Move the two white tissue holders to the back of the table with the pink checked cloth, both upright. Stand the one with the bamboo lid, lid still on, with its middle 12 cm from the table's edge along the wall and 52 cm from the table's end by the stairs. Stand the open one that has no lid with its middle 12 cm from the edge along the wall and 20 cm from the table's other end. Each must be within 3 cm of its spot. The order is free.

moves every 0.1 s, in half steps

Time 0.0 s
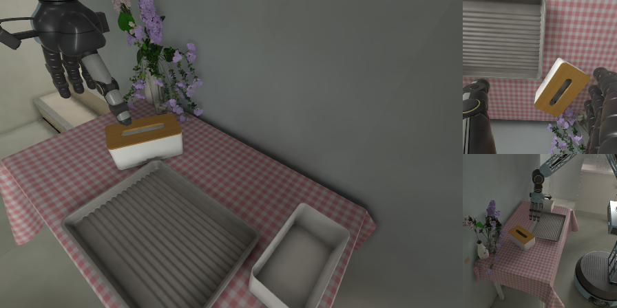C543 R433566357500600500422500563152t500408676i530590678m500590678r470590678e403432265

hold
R501510513500504500500
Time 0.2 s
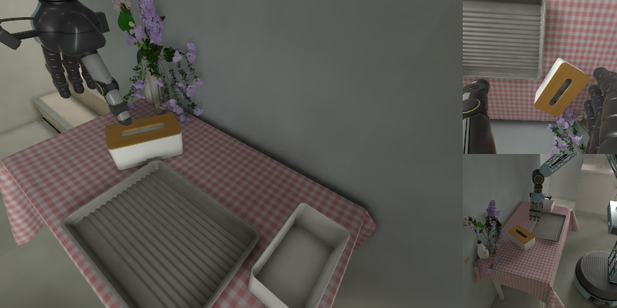C543 R433566358500600500423500563152t500408676i530590678m500590678r470590678e403432265

R503524535500512500500
R504540559500520500500
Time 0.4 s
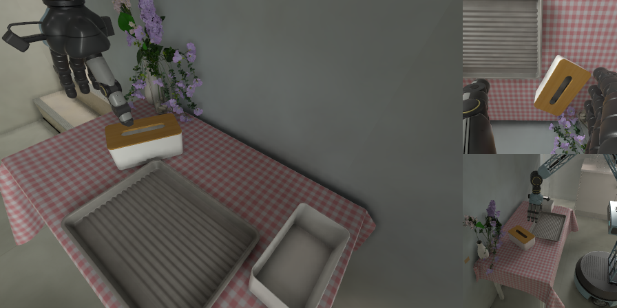C543 R433569362500600500426500567152t500408676i530590678m500590678r470590678e403435268

R505550578500526500500
R506556584500530500500
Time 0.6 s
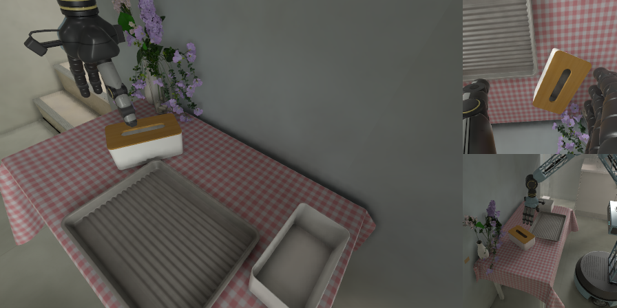C543 R434575371500600499434501575152t500408676i530590678m500590678r470590678e404441276

R506560586502532499500
R506562584502530499500
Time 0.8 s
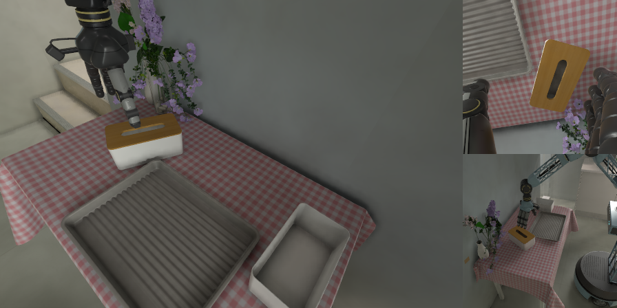C543 R434582380500600499443501582152t500408676i530590678m500590678r470590678e405448284

R506564579502528499500
R506570569502524499500
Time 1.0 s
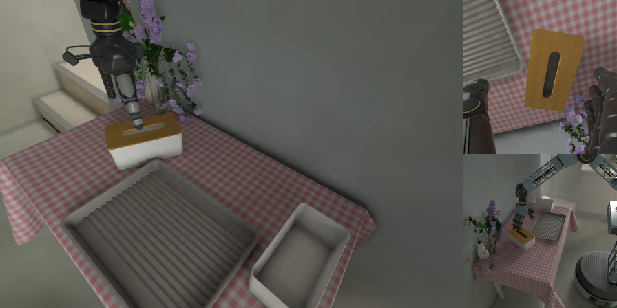C543 R435589388500600499451501587152t500408676i530590678m500590678r470590678e405457292

R505576554504518499500
R503568535504512499500
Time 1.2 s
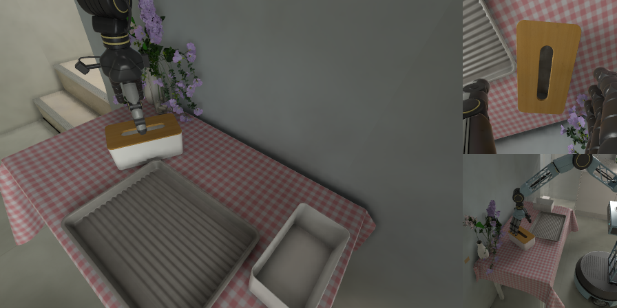C543 R435597393500600499457501590152t500408676i530590678m500590678r470590678e406465298

R503552518
R500532506
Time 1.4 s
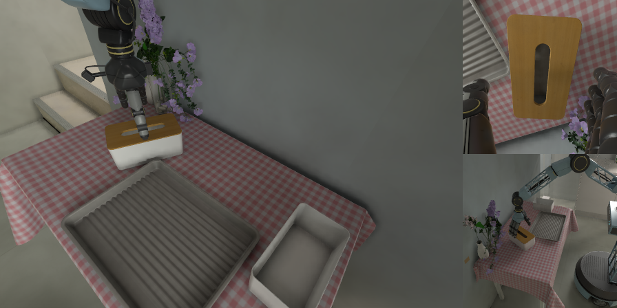C543 R435602394500600499458501591152t500408676i530590678m500590678r470590678e406470301

hold
hold
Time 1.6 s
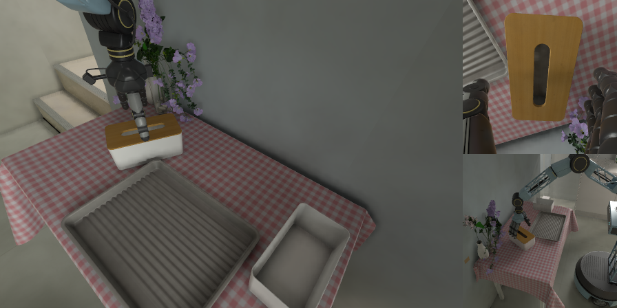C543 R435603395500600500458500591152t500408676i530590678m500590678r470590678e406470301

hold
R502502499
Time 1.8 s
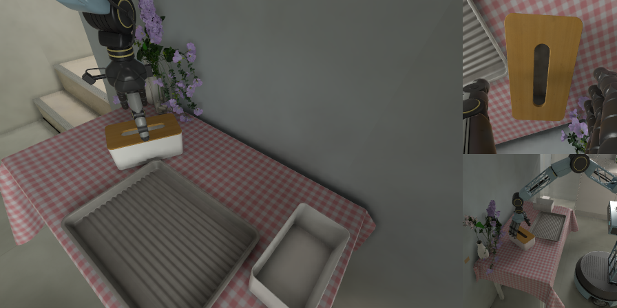C543 R435602395500600500458500591152t500408676i530590678m500590678r470590678e406470301

R506520500
R511540500
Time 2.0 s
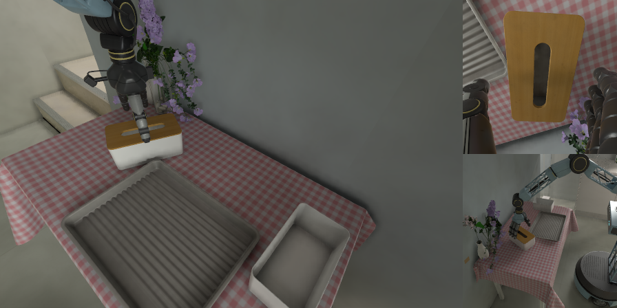C543 R436605395500600500458500591152t500408676i530590678m500590678r470590678e406471302

R509556501501500502500
R507556501t500501500i500499500m500499500r500499500
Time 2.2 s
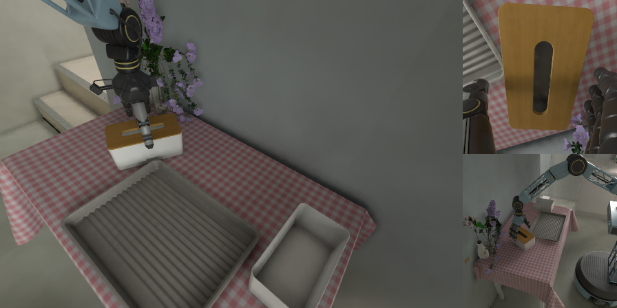C543 R437611395500600500458500591152t500408676i530590678m500590678r470590678e408475303

R502548499t500505500i500495500m500495500r500495500
R500536500t500508500i500492500m500492500r500492500
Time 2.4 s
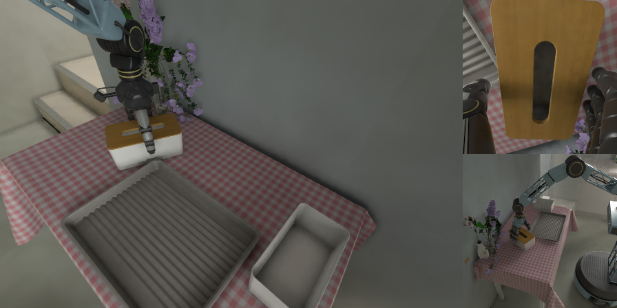C543 R437616395500600500458500591152t500411676i530586679m500586679r470586679e409478305

R499520498t500510500i500490500m500490500r500490500
Rt500510499i500490499m500490499r500490499
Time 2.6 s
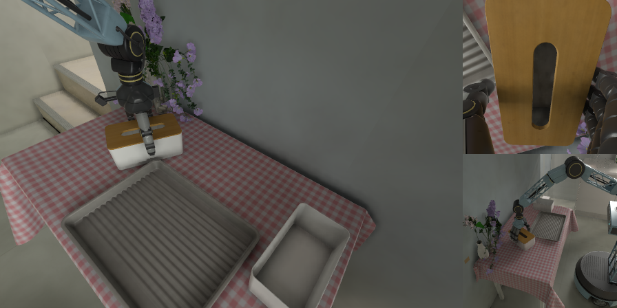C543 R437618395500600500458500591139t500417677i530580679m500580679r470580679e409480305

Rt500509499i500490499m500490499r500490499
Rt500507500i500490500m500490500r500490500
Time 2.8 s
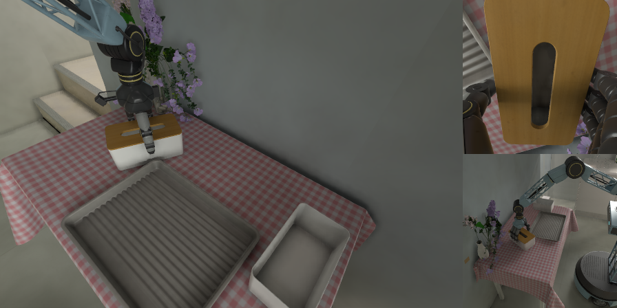C543 R437618395500600500458499591127t500423676i530573678m500573678r470573678e409479305

Rt500506500i500490500m500490500r500490500
Rt500506500i500489500m500489500r500489500
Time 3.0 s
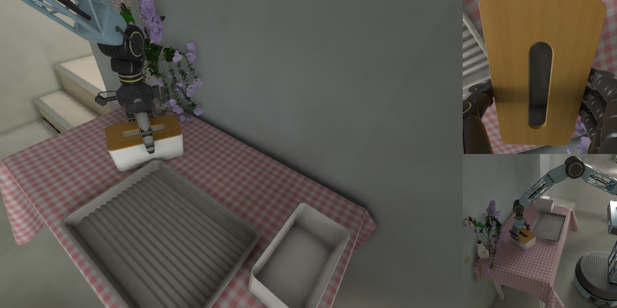C543 R437618395500600500458500591121t500424676i530568678m500568678r470568678e409479305

Rt500498500i500499500m500499500r500499500
Rt500506502i500499501m500499501r500499501
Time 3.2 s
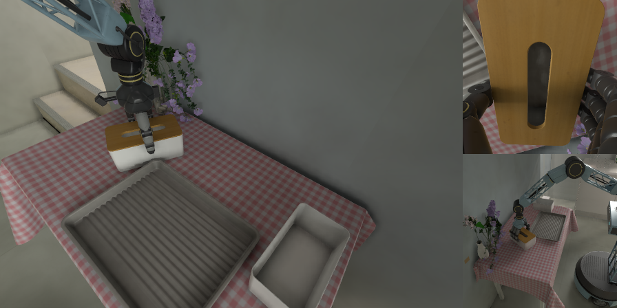C543 R437618395500600500458500591123t500422675i530568678m500568678r470568678e409479305

Rt500514503i500497501m500497501r500497501
Rt500516503i500494501m500494501r500494501
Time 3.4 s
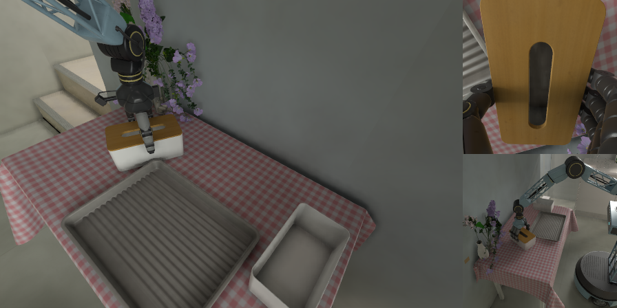C543 R437618395500600500458500591121t500425677i530569678m500569678r470569678e409479305

R500496500t500517502i500489501m500489501r500489501
R500472500
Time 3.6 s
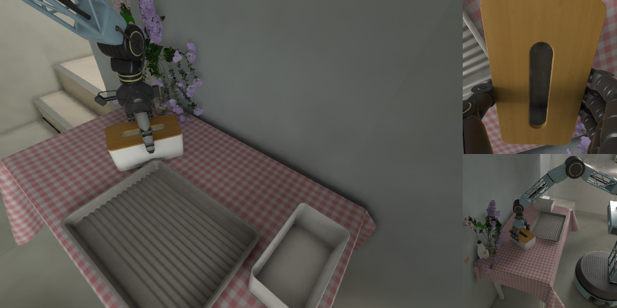C543 R437617395500600500458500591120t500425677i530568678m500568678r470568678e409479305

R506442500
R529422497500494500500
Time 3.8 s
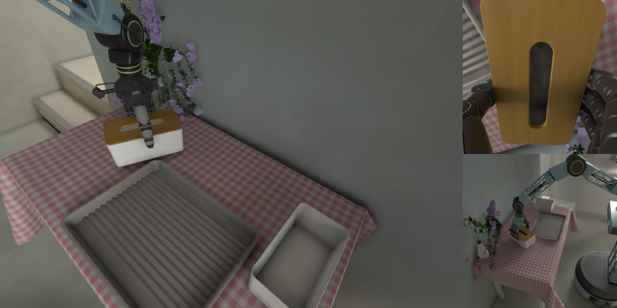C543 R438610395500600501457499590120t500425677i530568678m500568678r470568678e409476304

R556426495500488500500
R586454494500482500500
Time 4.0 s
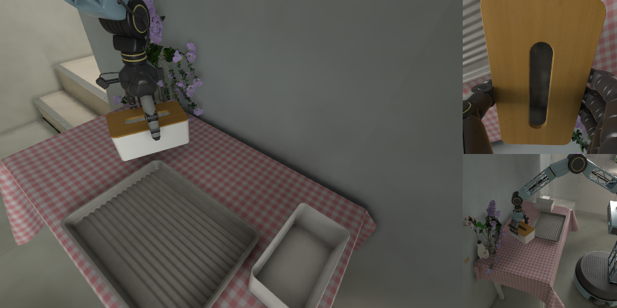C543 R445603394500600501452499588120t500425677i530568678m500568678r470568678e411473301

R602480491500478500500
R608498491498476501500
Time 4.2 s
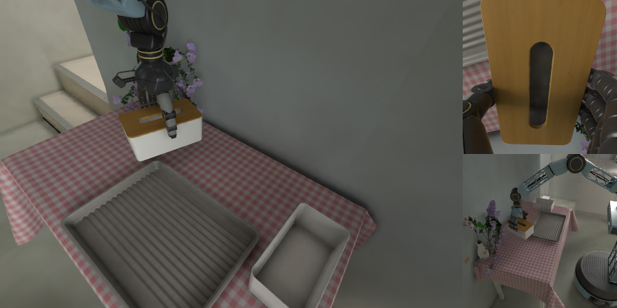C543 R456602393500600500445500583120t500425677i530568678m500568678r470568678e417475299

R610500490500476500500
R610498490500476500500
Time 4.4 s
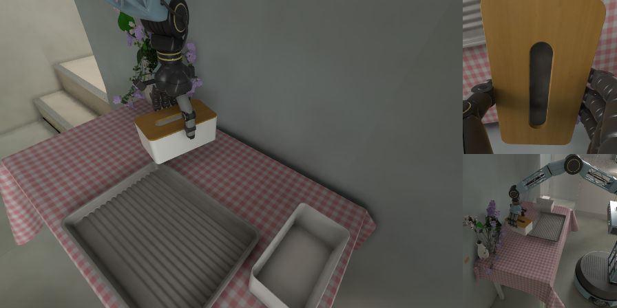C543 R468602392500600500437500578120t500425677i530568678m500568678r470568678e424479298

R608498491502476499500
R607502492502476499500
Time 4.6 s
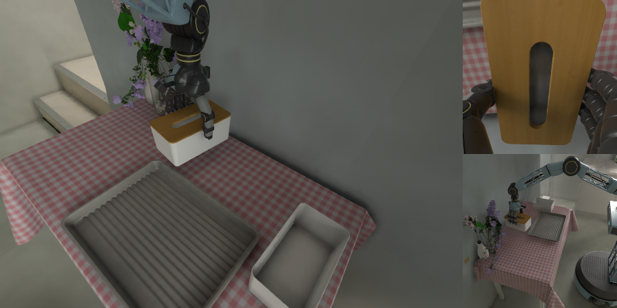C543 R480602391500600500430500572120t500425677i530568678m500568678r470568678e430485297

R602508491499478498500
R579530492499484498500
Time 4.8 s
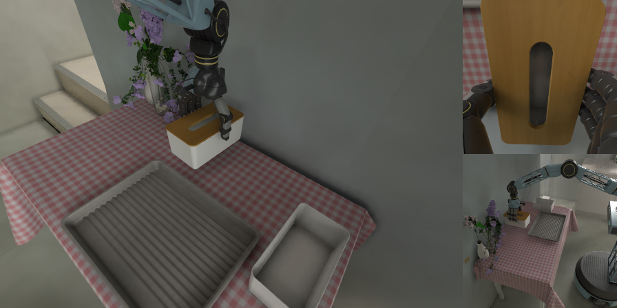C543 R490604390500600499425500566120t500425676i530568678m500568678r470568678e436491296

R550552495502490499500
R523556499
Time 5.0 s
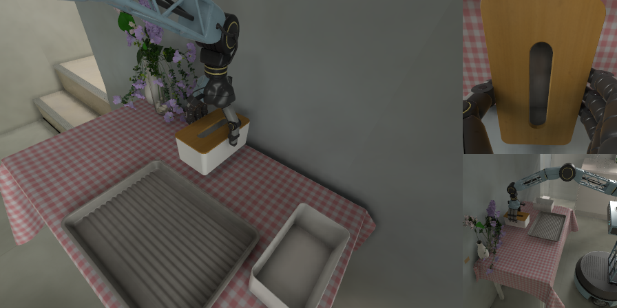C543 R494610390499600500423499564120t500425676i530568678m500568678r470568678e439498296

R509544501
R500524500499500498500
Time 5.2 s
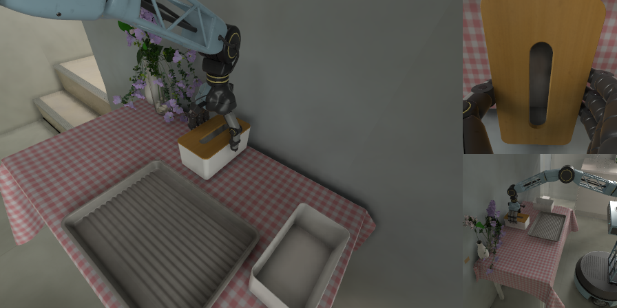C543 R495615390499600500423500564120t500425676i530568678m500568678r470568678e440502297

hold
hold
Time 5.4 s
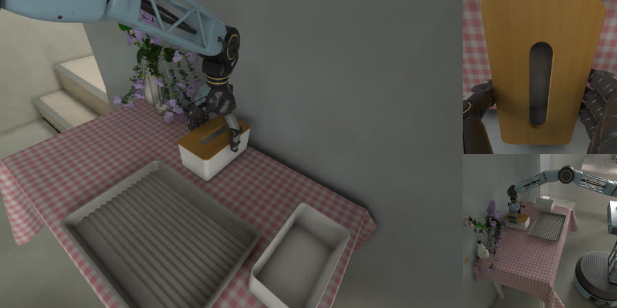C543 R495615390500600500423500564120t500425676i530568678m500568678r470568678e440503297

hold
R498508501
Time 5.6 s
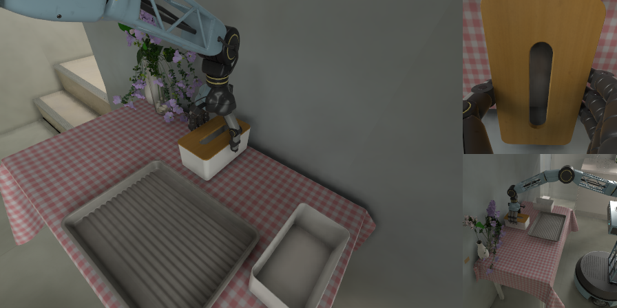C543 R495615390500600500423500564120t500425676i530568678m500568678r470568678e440502297

R499516498
R499516498
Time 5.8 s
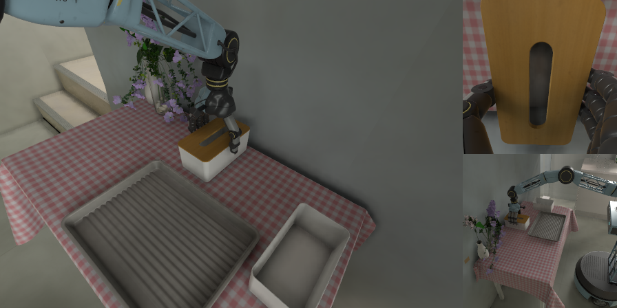C543 R495617390500600500423500564120t500425676i530568678m500568678r470568678e440503298

R500512500t500512501i500492500m500492500r500492500
Rt500504500i500497500m500497500r500497500
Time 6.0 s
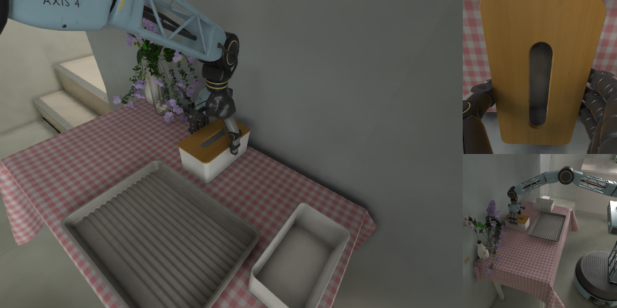C543 R495618390500600500423500564120t500424676i530568678m500568678r470568678e440504298

Rt500500501i500501500m500501500r500501500
Rt500500501
Ri500501500m500501500r500501500
Rt500500501i500501500m500501500r500501500
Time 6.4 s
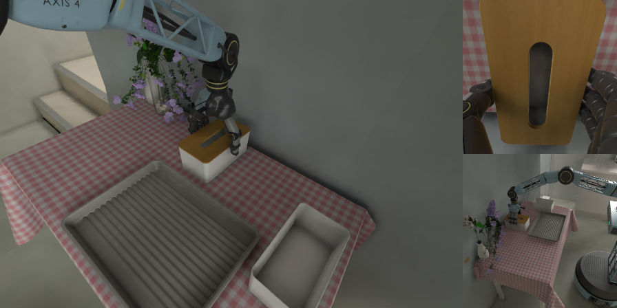C543 R495618390500600500423500564124t500422676i530570678m500570678r470570678e440504298

Rt500498500i500504500m500504500r500504500
Rt500495499i500508500m500508500r500508500
Rt500494499i500511500m500511500r500511500
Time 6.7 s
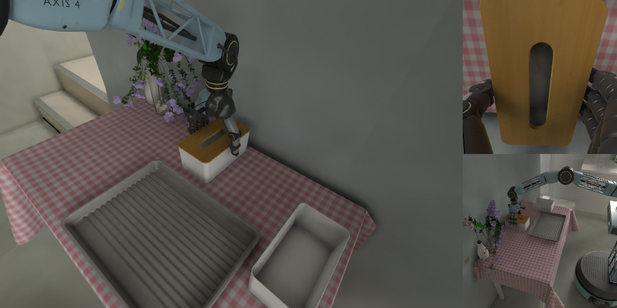C543 R495618390500600500423500564130t500420676i530573678m500573678r470573678e440504298

Rt500492500i500511500m500510500r500510500
R502486499503500501500t500490500i500511500m500507501r500507501
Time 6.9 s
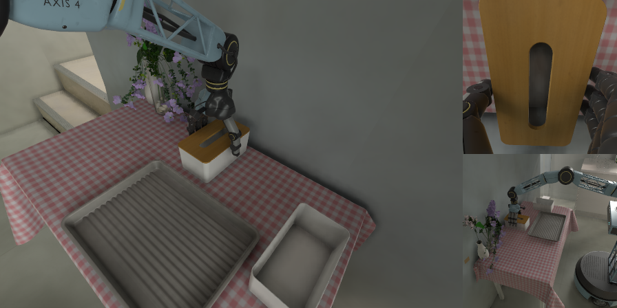C543 R495618390500600500423500564142t500416676i530581678m500581678r470581678e440505298

R502456499t500494501i500505501m500509500r500509500
R502426495502500499500i500506500m500506500
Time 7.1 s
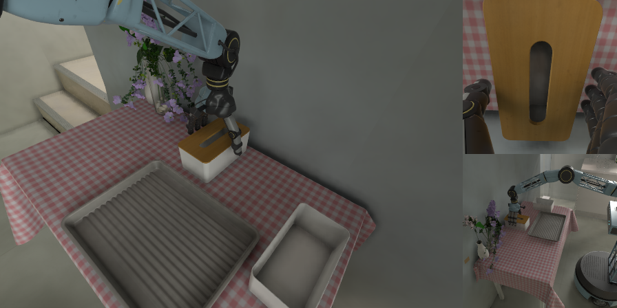C543 R495615390500600501423499564152t500410676i530587678m500586679r470586679e440502297

R503406490t500497500i500503500m500505500
R515408473502500499500
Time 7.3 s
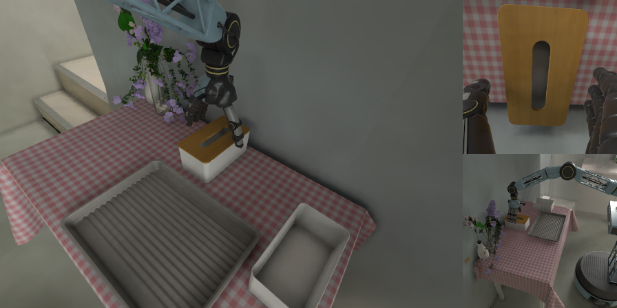C543 R495605389500600501423499563152t500409676i530590678m500590678r470590678e440495295

R531432442r500501500e505424459
R543460418m500499500e514430449
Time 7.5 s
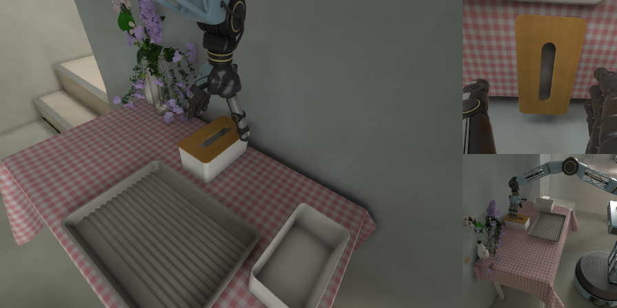C543 R498597384501600502423499563152t500407676i530591678m500591678r470590678e440486290

R549484407500502500500
R552496404
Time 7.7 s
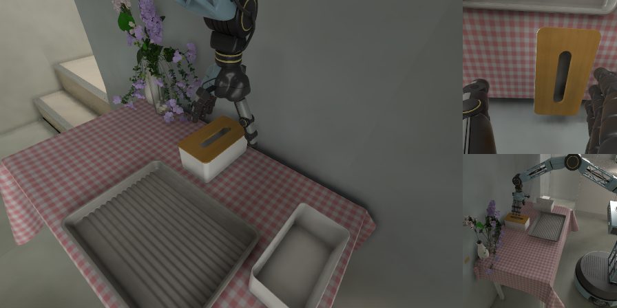C543 R503595374501600503423499564152t500407676i530591678m500590678r470591678e443479284

R551500402
R549500403
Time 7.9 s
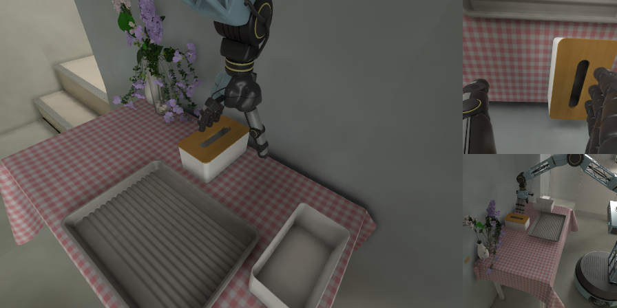C543 R509595364501600503423499564152t500407676i530591678m500590678r470591678e446475278

R552500404
R552500404
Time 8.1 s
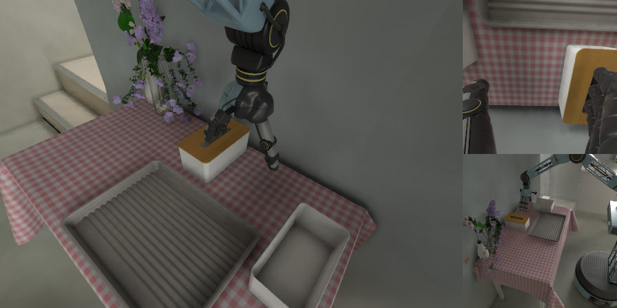C543 R514595354501600503423499564152t500407676i530591678m500590678r470591678e448471272

R552498404498502501500
R551500402
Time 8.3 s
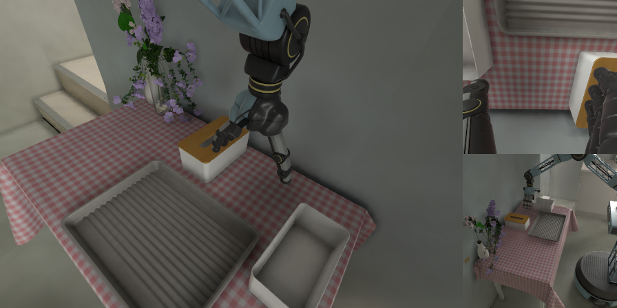C543 R520595343501600502423499564152t500407676i530591678m500590678r470591678e451469266

R551500402
R551500402
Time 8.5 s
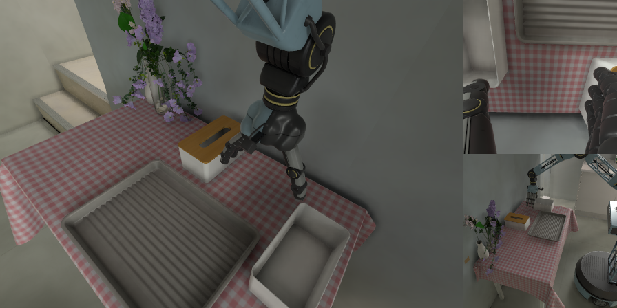C543 R525595333501600502424499564152t500407676i530591678m500590678r470591678e454466261

R550498405500502500500
R550498405
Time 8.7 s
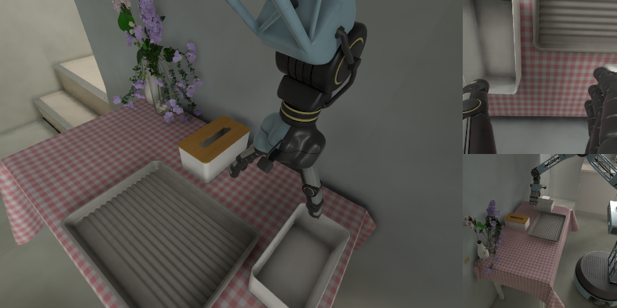C543 R531595322501600502424499565152t500407676i530591678m500590678r470591678e456465255

R552500404
R551508406
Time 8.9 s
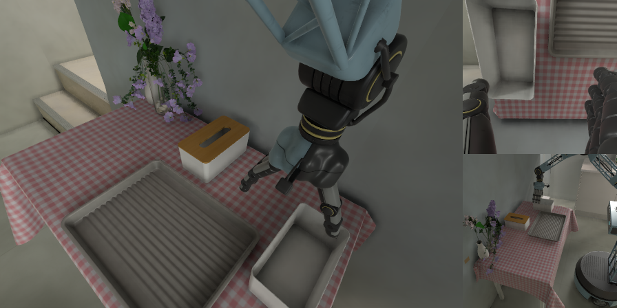C543 R536595312501600503424499565152t500407676i530591678m500590678r470591678e459464249

R545518413
R535528432499502498500
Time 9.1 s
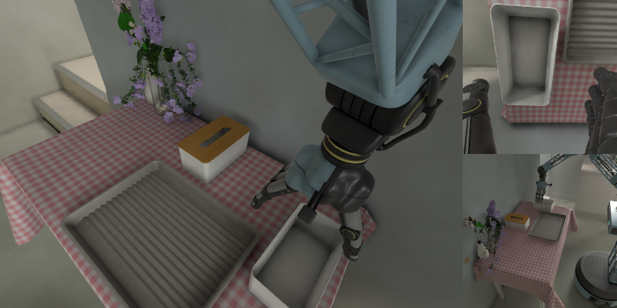C543 R541597303500600502424499565152t500407676i530591678m500590678r470591678e462464244

R520536460
R509532484
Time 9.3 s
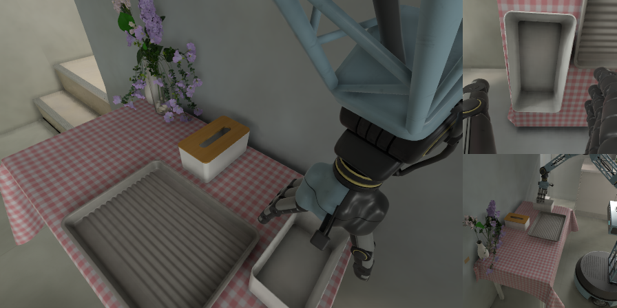C543 R544600298501600502425499566152t500407676i530590678m500590678r470591678e464466242

R502516495
hold
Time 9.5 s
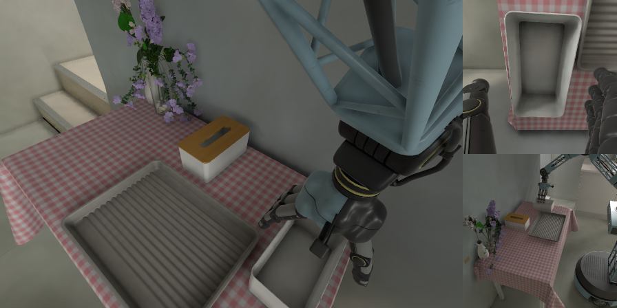C543 R544603297501600502425499566152t500407676i530590678m500590678r470591678e464467242

hold
hold
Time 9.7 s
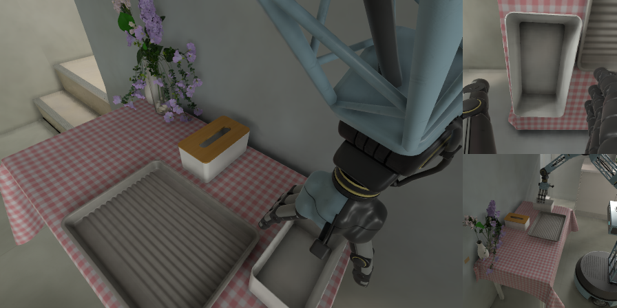C543 R544602297501600502425499566152t500407676i530590678m500590678r470591678e464467242

R502522499
R502544499
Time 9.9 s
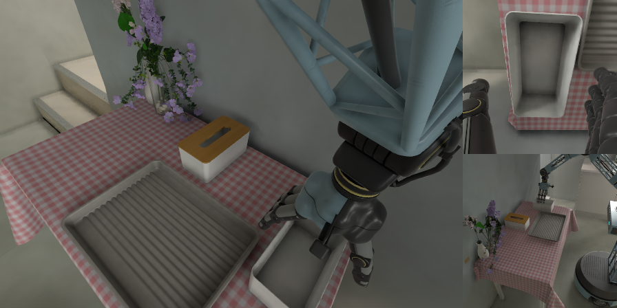C543 R544604297501600502425500566152t500407676i530590678m500590678r470591678e465467242

R502560499498500501500
R502558499t500502500i500498500m500499500r500498500
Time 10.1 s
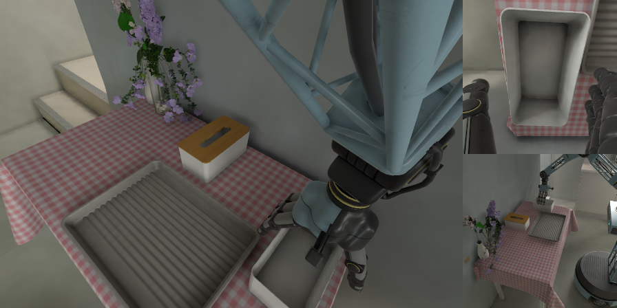C543 R544610297501600502425500566152t500407676i530590678m500590678r470591678e467471243

R500548500t500506500i500495500m500495500r500494500
R502536499t500509500i500492500m500492500r500491500
